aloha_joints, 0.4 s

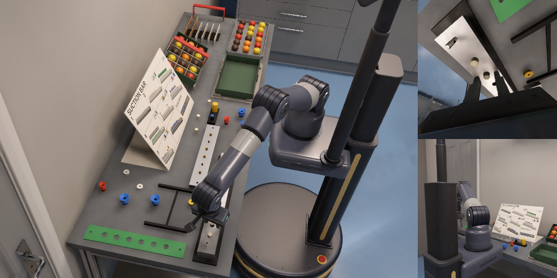R joints -64 69 41 -3 86 -10, 321 509 57, -7 -28 -96, 97 -25 0, 32. Torso joints 554. Base. Camera 227 1280 1213, 11 -70 -71, -98 -20 5
[-1.119, 1.205, 0.724, -0.057, 1.501, -0.182, 0.29, 0.554, 0.000, 0.000, 0.000]

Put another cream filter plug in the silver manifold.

[-1.119, 1.191, 0.712, -0.057, 1.527, -0.184, 0.31, 0.554, 0.000, 0.000, 0.000]
